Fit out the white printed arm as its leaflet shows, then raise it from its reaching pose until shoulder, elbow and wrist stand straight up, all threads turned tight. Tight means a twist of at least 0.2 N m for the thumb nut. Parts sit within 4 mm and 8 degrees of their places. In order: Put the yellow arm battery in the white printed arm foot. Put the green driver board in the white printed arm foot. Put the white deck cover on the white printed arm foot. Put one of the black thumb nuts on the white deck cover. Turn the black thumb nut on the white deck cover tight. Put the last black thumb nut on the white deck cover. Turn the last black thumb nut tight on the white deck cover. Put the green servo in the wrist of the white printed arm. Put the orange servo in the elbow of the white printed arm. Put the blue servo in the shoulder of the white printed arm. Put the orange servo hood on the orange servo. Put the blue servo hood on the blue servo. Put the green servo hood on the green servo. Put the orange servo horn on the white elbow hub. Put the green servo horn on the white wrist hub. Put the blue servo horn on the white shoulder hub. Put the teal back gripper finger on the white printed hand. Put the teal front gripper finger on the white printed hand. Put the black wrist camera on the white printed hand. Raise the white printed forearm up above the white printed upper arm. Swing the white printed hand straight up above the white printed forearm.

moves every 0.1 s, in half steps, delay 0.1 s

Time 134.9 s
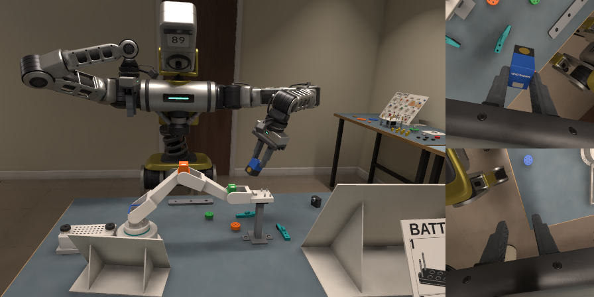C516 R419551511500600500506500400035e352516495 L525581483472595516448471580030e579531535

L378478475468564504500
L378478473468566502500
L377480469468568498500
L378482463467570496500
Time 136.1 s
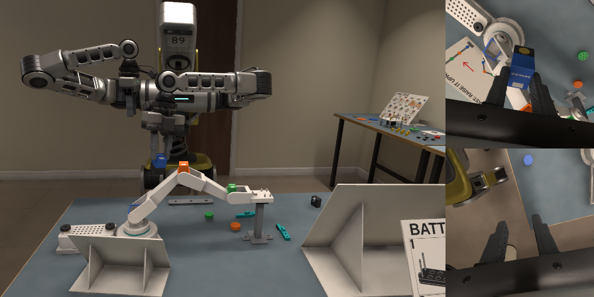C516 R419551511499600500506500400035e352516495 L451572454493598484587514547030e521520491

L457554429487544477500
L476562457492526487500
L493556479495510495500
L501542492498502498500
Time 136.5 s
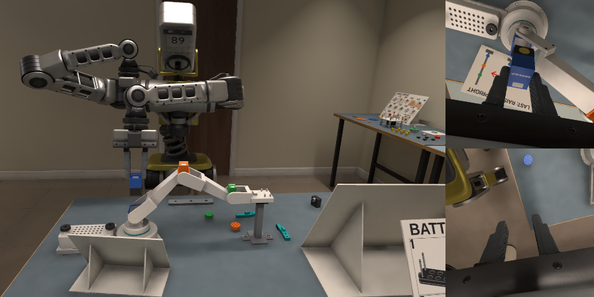C516 R419551511500600500506500400035e352516495 L440582440502597476599501513030e501526489

L504522498
hold
hold
L502500500
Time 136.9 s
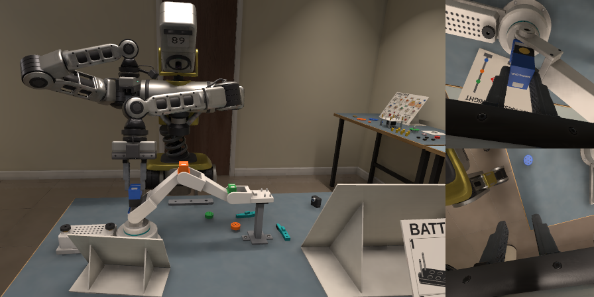C516 R419551511500600500506500400035e352516495 L440588439502597475599501512030e501529489

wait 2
L500502498
L500506498
L500510498
L500510498
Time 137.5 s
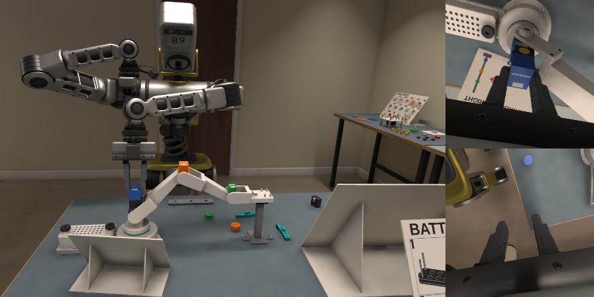C516 R419551511500600500506500400035e352516495 L440589439502597475599501512030e501529489

L500510498
L500510498
L498510500
L498510500
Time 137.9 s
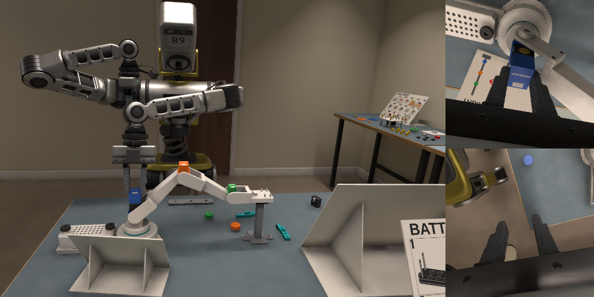C516 R419551511500600500506500400035e352516495 L440591438502597475599501512030e500531488

L500510500
L500510500
L500510500
L500510500
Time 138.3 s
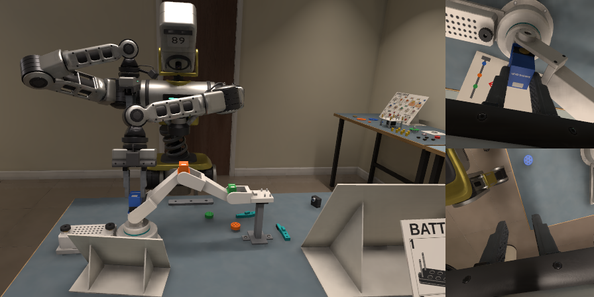C516 R419551511500600500506500400035e352516495 L440594438502597475599501512030e500532488

L500510500
L500510502
L500510502
L500510500
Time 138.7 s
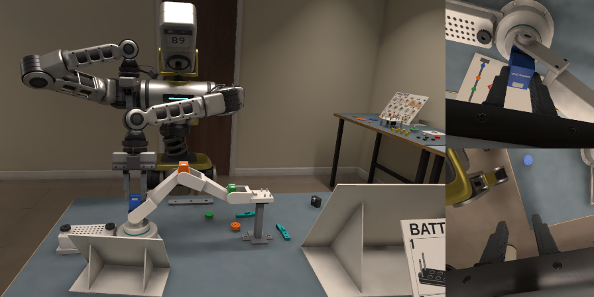C516 R419551511500600500506500400035e352516495 L440596438502597475599501512030e500533488

L498510500
L498510500
L500512500
L500514500
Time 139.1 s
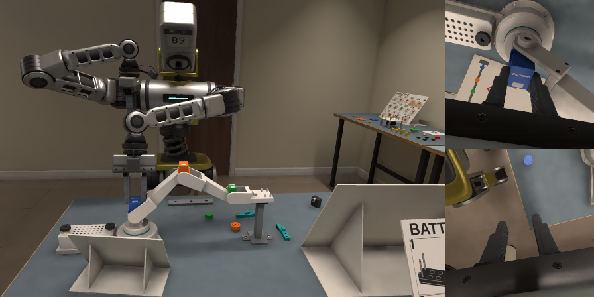C516 R420551511500600500506500400035e352516495 L440598438502597475599501512030e500534488

L500518500
L500522502
L500500500
hold
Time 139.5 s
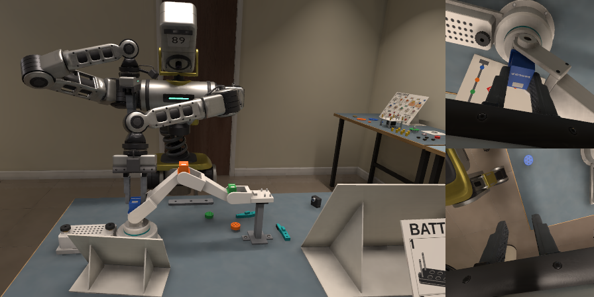C516 R420551511500600499506499400035e352516495 L440598438502597474599501512030e500534488

hold
hold
hold
hold
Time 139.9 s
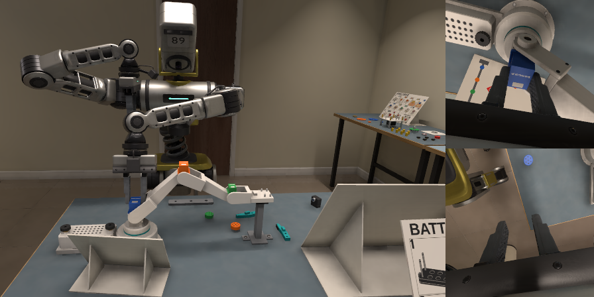C516 R419551511500600500506500400035e352516495 L440598438502597474599501512030e500534488

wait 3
L498500500500500500515
L498500500500500500508
hold
hold
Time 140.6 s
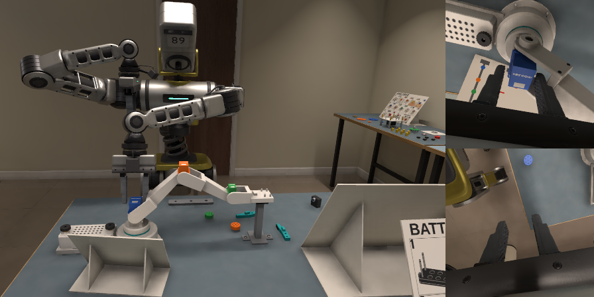C516 R419551511500600500506500400035e352516495 L440598438502597474599501512038e500534488

L503484506
L500456516502500500500
L507442543511498507520
L522450582524496517500
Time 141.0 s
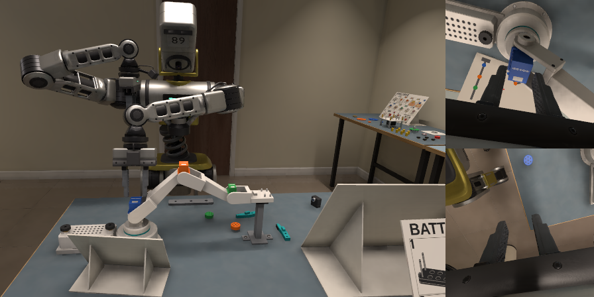C516 R419551511500600500506500400035e352516495 L440592441502597475599501512042e501531488

L543470603533496522500
L560490607533496520500
L575506603528496517500
L588514594522496511500
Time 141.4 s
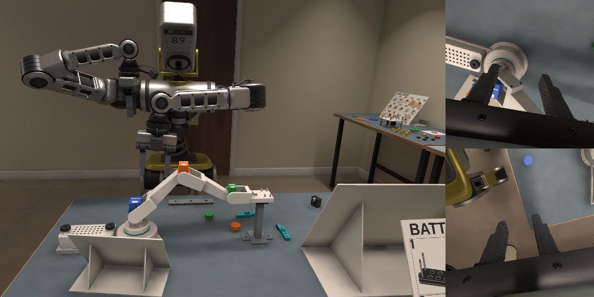C516 R419551511500600500506500400035e352516495 L450586462488599496598512516058e521529489

L597518585517494506500
L602520578512492502500
L604526574510492501500
L605532569510490499500e600512570
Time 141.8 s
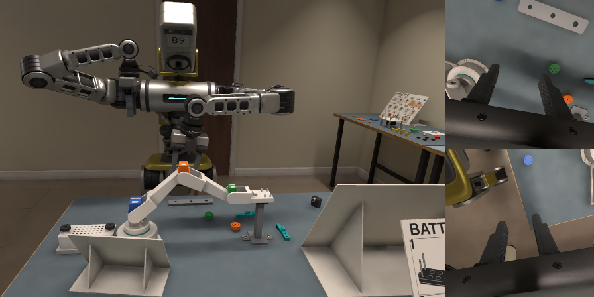C516 R419551511500600500506500400035e352516495 L472590479484599505596515522058e546533497

L607538567510488499500e595512581
L607540567512486497500
L603540568514484496500
L601542566514482496500
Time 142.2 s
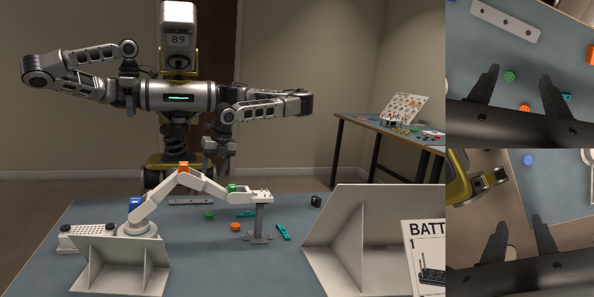C516 R420551511500600500506500400035e352516495 L495598493484598511594512532058e566536514

L599544564513482494500
L599546564513482494500
L592546561513484494500
L583546554513484494500
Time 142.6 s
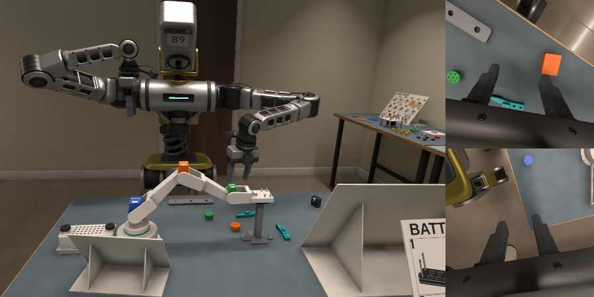C516 R419551511500600500506500400035e352516495 L516607507485597518589505546058e580540536

L559544539509488495500
L527542523
L505530509502498498500
L500514502
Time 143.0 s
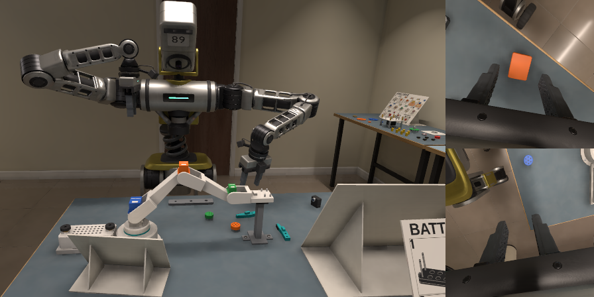C516 R419551511500600500506500400035e352516495 L526616514486596522586500551058e583542550

L500502500500500500500
hold
hold
L498522500
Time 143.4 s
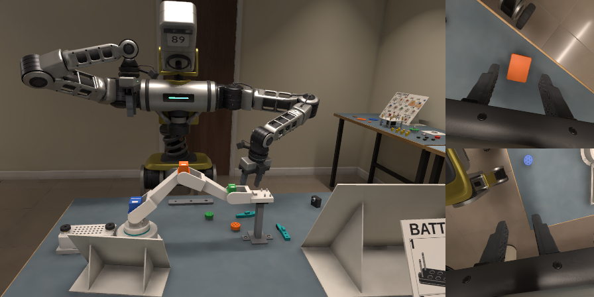C516 R419551511500600500506500400035e352516495 L526617514486596523586500552058e583543549

L496544502
L495546507
L495536507
L499522504
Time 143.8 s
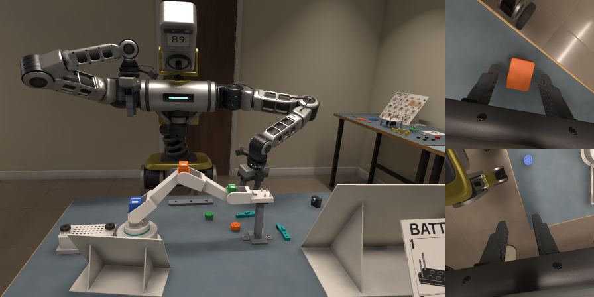C516 R419551511500600500506500400035e352516495 L526625515486596523586500552058e582545547

hold
L500502500
L500500500500500500460
L500500500500500500460
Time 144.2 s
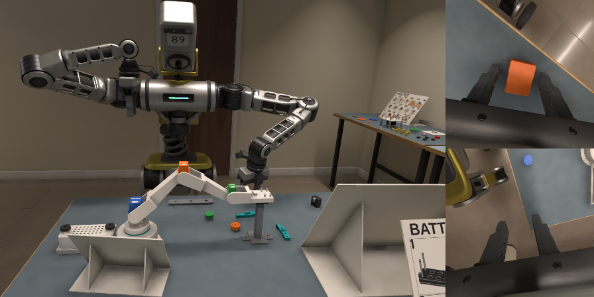C516 R419551511500600500506500400035e352516495 L526627515486596523586500552058e582546547

L500500500500500500460
L500500500500500500490
L500500500500500500490
L500500500500500500490
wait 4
L501474492500498500500
L499446480500490500500
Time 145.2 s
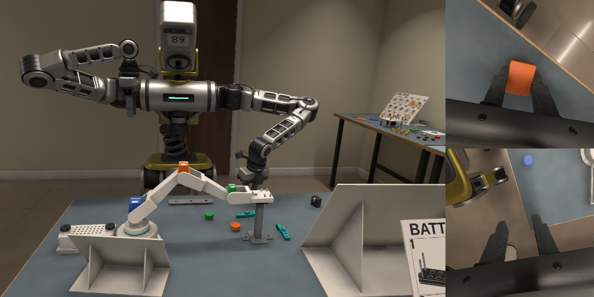C516 R419551511500600500506500400035e352516495 L526627515486596523585500552032e582546547

L485428458503462494500e497478476
L466424438508434487500e489476443
L454422425510420483500
L450422426510414483500
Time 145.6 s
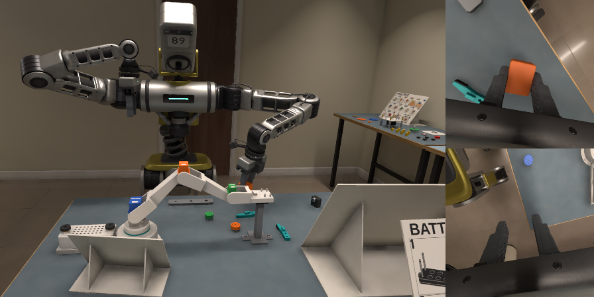C516 R419551511500600500506500400035e352517495 L521611505485597521563493577032e581542542

L450422426508412481500
L451420428504412481500
L451420430500412482500e462452436
L451420432498414482500
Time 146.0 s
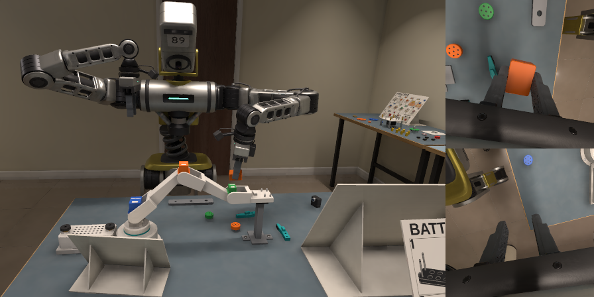C516 R419551511500600500506500400035e352516495 L509594489487598516502484599032e575536526

L451418432496414482500
L451420432492414483500
L449422432486416484500
L445428430482416486500
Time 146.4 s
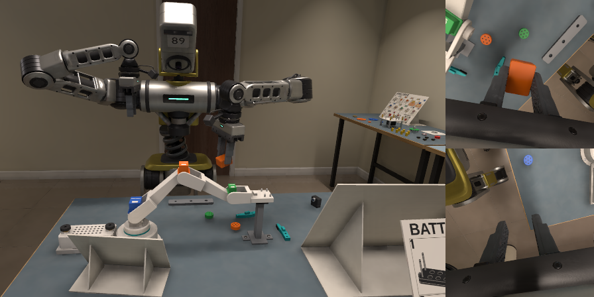C516 R419551511500600500506500400035e352517495 L498576475493600505441492580032e564524513

L440436425479416493500
L435446419475418497500e423448461
L431458414474420503500e417454464
L429470412475424507500
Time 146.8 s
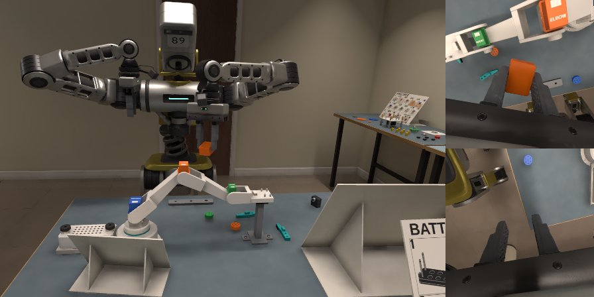C516 R420551511499600500506500400035e352516495 L485563458501599487405505531032e548513504

L438486423479438509500
L452502441483454508500
L476520467491474507500
L495530489496492502500
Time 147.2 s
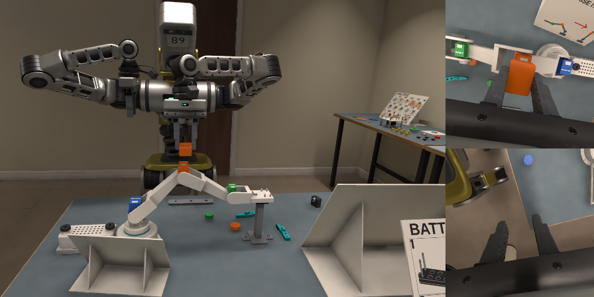C516 R419551511500600500506500400035e352516495 L472561444504597474401501489032e532508498

L502522498
hold
hold
hold
L500502500
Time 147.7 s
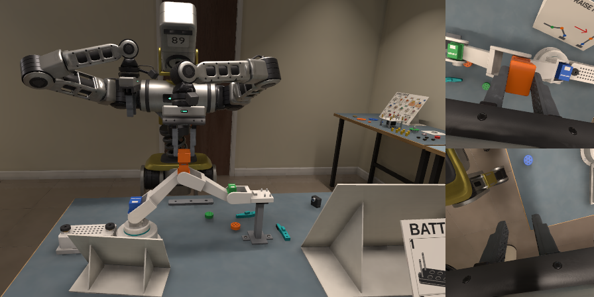C516 R419551511500600500506500400035e352516495 L472564443503596474401500488032e531510497

L500506500
L500508498502498500500
L500510496
L498510496
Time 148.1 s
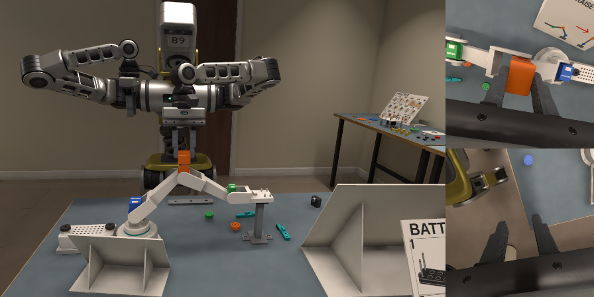C516 R419551511500600500506500400035e352516495 L472566443504597475401500487032e531511496

L498510498
L500510500
L500510502
L502510500
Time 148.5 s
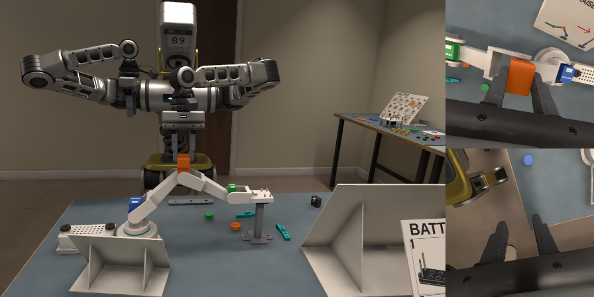C516 R419551511500600500506500400035e352516495 L472568442504597475401500487032e530512496

L502512500
L500512500
L500510500
L500510500
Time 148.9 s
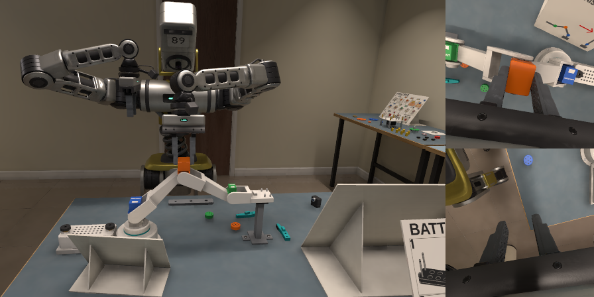C516 R419551511500600500506500400035e352516495 L472570442504597475401500487032e531513495

L500510500
L500510500
L500512500
L500514500
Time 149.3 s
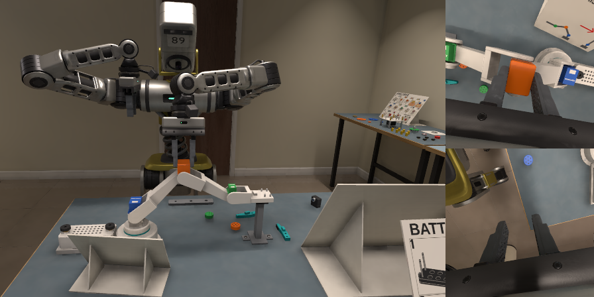C516 R419551511500600500506500400035e352516495 L472572442503596474401500487032e531514495

L500518500
L500524500
L500502498500500500500
L500502498502500500500
hold
